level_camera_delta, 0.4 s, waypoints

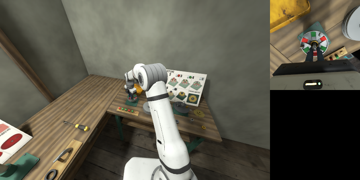R -40 589 614, 0 100 0, 69 0 -72, 12. Base. Camera 662, 0 63 77, 100 0 0

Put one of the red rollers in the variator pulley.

R500500500500500500515 B500500500
